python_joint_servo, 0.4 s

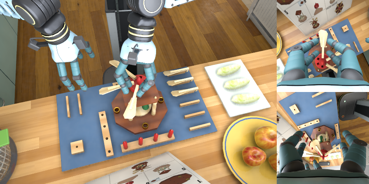R joints 90 40 -74 92 -84 98 62, 509 -139 243, 3 18 -98, -99 14 0, 99, tips 19 -58 131, 19 58 131, -19 58 131, -19 -58 131. L joints 102 21 -91 87 -101 74 -39, 585 7 253, 46 -15 -87, -30 -96 1, 20, tips 19 18 131, 19 -18 131, -19 -18 131, -19 18 131. Torso joints 786. Base. Camera 886 -4 738, -51 4 -86, 8 100 0
right.servo_j([1.579, 0.694, -1.285, 1.604, -1.471, 1.702, 1.074])
right.gripper.move(0.099)
right.move_thumb(0.019, -0.058, 0.131)
right.move_index(0.019, 0.058, 0.131)
right.move_middle(-0.019, 0.058, 0.131)
right.move_ring(-0.019, -0.058, 0.131)
left.servo_j([1.786, 0.364, -1.590, 1.511, -1.762, 1.298, -0.676])
left.gripper.move(0.020)
left.move_thumb(0.019, 0.018, 0.131)
left.move_index(0.019, -0.018, 0.131)
left.move_middle(-0.019, -0.018, 0.131)
left.move_ring(-0.019, 0.018, 0.131)
torso.move(0.786)
base.move(0.000, 0.000, 0.000)

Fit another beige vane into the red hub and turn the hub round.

right.move_index(0.019, 0.057, 0.131)
right.move_middle(-0.019, 0.057, 0.131)
left.servo_j([1.786, 0.385, -1.583, 1.530, -1.752, 1.295, -0.705])
left.move_ring(-0.019, 0.017, 0.131)
